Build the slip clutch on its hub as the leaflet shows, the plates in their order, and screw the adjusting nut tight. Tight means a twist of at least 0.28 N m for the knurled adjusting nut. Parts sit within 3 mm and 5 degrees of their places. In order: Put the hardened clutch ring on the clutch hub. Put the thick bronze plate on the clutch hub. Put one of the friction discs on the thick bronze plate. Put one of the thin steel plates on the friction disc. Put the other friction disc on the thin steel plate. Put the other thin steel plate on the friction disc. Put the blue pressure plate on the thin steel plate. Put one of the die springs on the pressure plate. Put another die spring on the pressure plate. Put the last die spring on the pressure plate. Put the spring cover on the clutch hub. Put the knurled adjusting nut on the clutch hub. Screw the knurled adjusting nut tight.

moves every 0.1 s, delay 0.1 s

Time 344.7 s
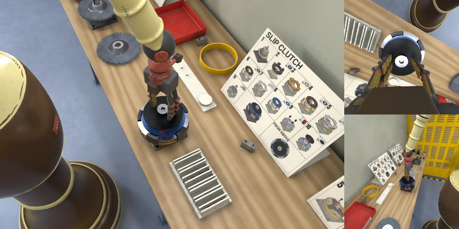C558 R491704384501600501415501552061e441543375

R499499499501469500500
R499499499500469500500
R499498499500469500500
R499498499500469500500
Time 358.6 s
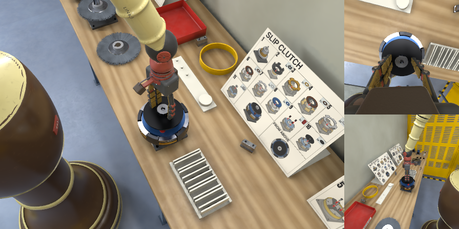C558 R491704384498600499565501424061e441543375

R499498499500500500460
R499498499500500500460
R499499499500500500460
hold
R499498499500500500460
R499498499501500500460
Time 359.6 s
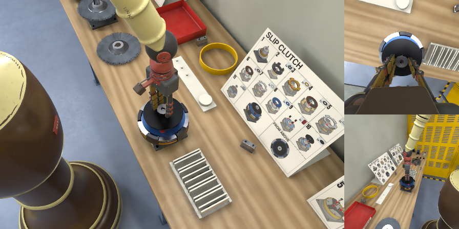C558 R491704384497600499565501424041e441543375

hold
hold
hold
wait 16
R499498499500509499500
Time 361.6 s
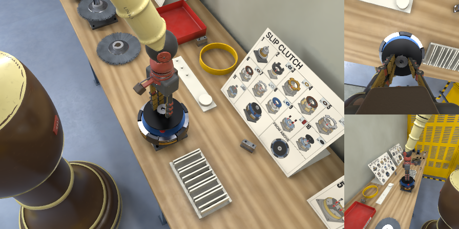C558 R491704384497600499565501424040e441543375

R499498499500525499500
R499498499500536500500
R499498499500539500500
R499498499500540500500
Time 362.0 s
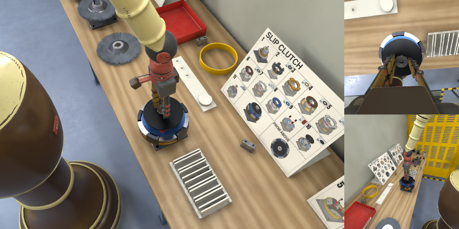C558 R491704384498600501532501405040e441543375

R499498499500540500500
R499498499500540500500
R499498499500540500500
R499498499500540500500
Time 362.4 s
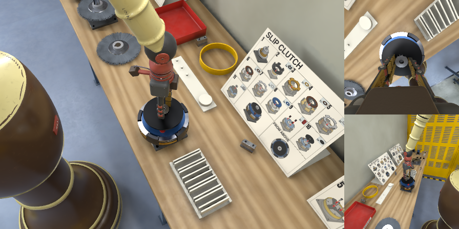C558 R491704384498600502473501404040e441543374

R499498499500540500500
R499498499500540500500
R499498499500540500500
R499498499500540500500
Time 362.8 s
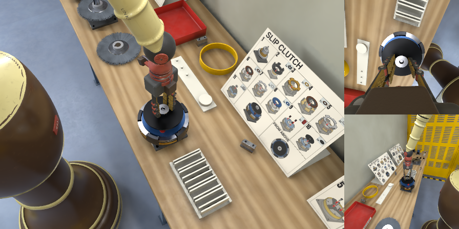C558 R491704384500600503419501442040e441543374

R499498499500540500500
R499498499500540500500
R499498499500540500500
R499498499500540500500
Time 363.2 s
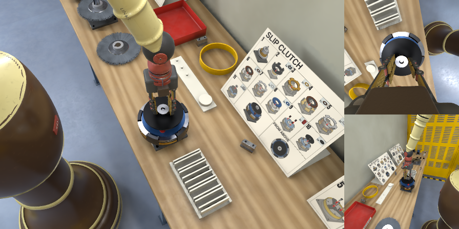C558 R491704384501600502401501490040e441543375

R499498499500540500500
R499498499500540500500
R499498499500541500500
R499498499500541500500
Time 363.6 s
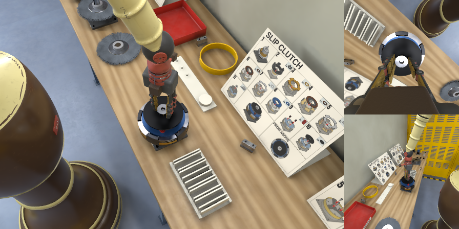C558 R491704384502600501412501547040e441542375

R499498499500532500500
R499498499500516500500
hold
R499498499500502500500
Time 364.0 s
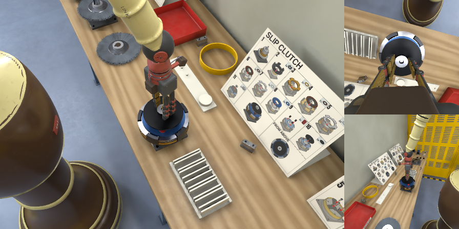C558 R491704384502600500433501575040e441543375

hold
hold
R499498499500500500521
hold
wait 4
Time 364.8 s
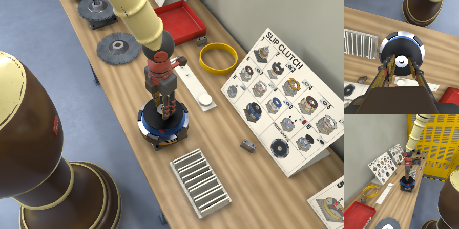C558 R491704384502600500434501575044e441543375

hold
hold
hold
hold
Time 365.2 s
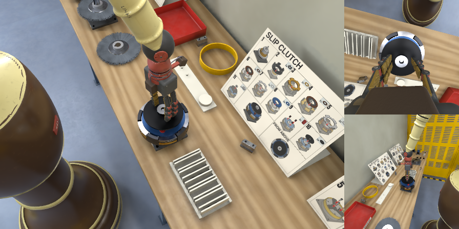C558 R491704384502600500434501575061e441543375

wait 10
R499499499500493500500
R499499499500481500500
R499498499500472500500
R499498498501469500500
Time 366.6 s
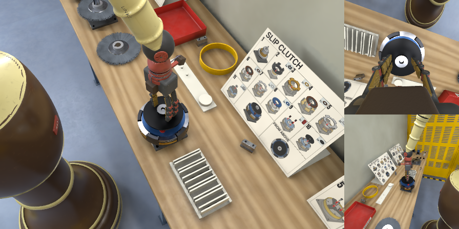C558 R491704384502600500425501566061e441543375

R499498498501469500500
R499499499500469500500
R499499499500469500500
R499498499500469500500
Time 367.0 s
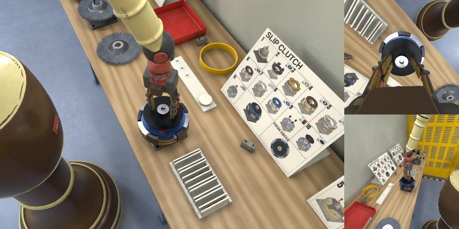C558 R491704384501600501402501519061e441543375

R499498499500469500500
R499498499500476500500
R499499498500489500500
hold
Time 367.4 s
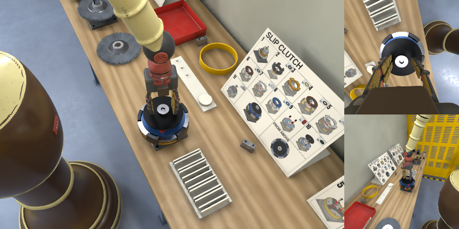C558 R491704384501600502402501480061e441543375

hold
R500498500
hold
hold
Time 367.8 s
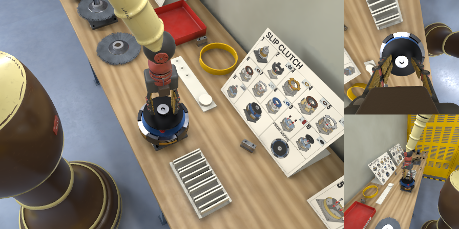C558 R491704384501600502402501480061e441543375

hold
R499498498501499500460
R499498498501499500460
R499499499500500500460
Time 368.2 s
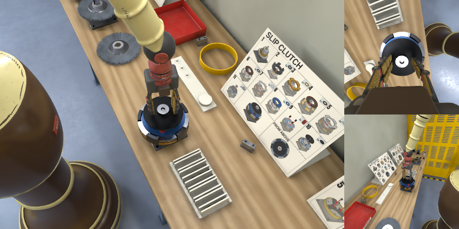C558 R491704384500600502402501480061e441543375

hold
R499498500500500499460
R499498499500500499460
R499498499500500500460
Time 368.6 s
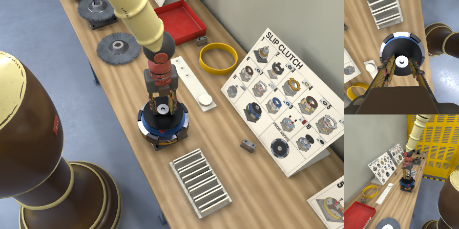C558 R491704384501600502402501480041e441543375

R500498499500500500490
R500498499500500500490
R500498499500500500490
hold
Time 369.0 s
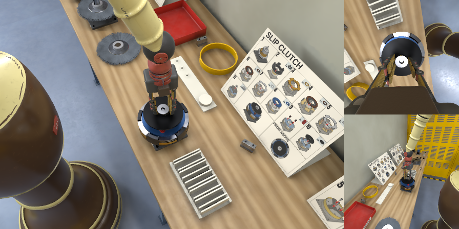C558 R491704384501600502402501480040e441543375

hold
R499498499
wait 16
R499498499501503500500
R499498499501507500500
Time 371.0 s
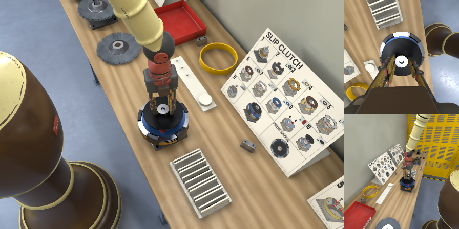C558 R491704384501600502402501480040e441543375

R499498499500511500500
R499498499500497500500
hold
hold
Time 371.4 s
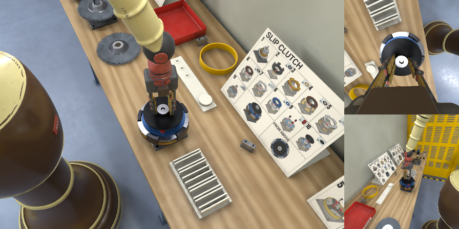C558 R491704384501600502402501482040e441543375

hold
hold
R499498499500500500521
hold
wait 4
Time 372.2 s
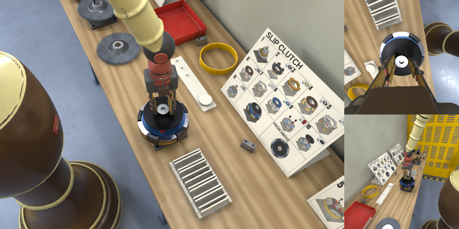C558 R491704384500600502402501481047e441543375

hold
hold
hold
hold
